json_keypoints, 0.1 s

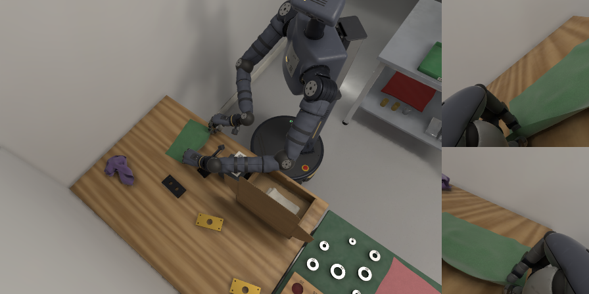R 528 116 26, 51 8 -86, 73 -57 38, 0, tips 14 38 124, 16 54 126, 6 44 67, -10 41 59, -22 41 53. L 661 257 26, 31 -21 -93, -70 61 -38, 0, tips 15 -38 123, 17 -54 124, 7 -44 66, -10 -42 59, -22 -41 53. Base. Camera 530 896 1386, -2 -45 -89, -99 15 -5
{"right": {"points": [467.6, 107.2, 128.8, 521.0, 122.0, 21.9, 535.6, 110.6, 29.5], "thumb": [13.9, 38.3, 124.4], "index": [16.3, 54.0, 125.9], "middle": [6.2, 44.2, 66.7], "ring": [-9.8, 41.0, 59.0], "little": [-22.0, 40.9, 53.1]}, "left": {"points": [623.7, 282.9, 137.2, 654.4, 263.6, 22.4, 668.3, 251.3, 29.9], "thumb": [15.2, -38.4, 122.8], "index": [16.6, -54.3, 123.8], "middle": [6.7, -44.3, 65.7], "ring": [-10.0, -41.8, 58.8], "little": [-21.6, -41.0, 53.3]}, "base": [0.0, 0.0, 0.000]}

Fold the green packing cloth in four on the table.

{"right": {"points": [467.4, 107.0, 129.1, 515.3, 126.1, 19.3, 540.9, 106.0, 32.6], "thumb": [14.9, 25.3, 124.4], "index": [14.3, 69.0, 124.9], "middle": [6.2, 42.2, 71.7], "ring": [-9.8, 40.0, 64.9], "little": [-22.0, 39.9, 56.1]}, "left": {"points": [623.7, 282.9, 137.2, 649.3, 268.1, 19.6, 673.5, 246.8, 32.7], "thumb": [15.2, -25.4, 124.8], "index": [14.6, -68.3, 125.8], "middle": [5.9, -43.9, 72.8], "ring": [-10.1, -41.1, 62.3], "little": [-20.8, -39.8, 58.4]}}
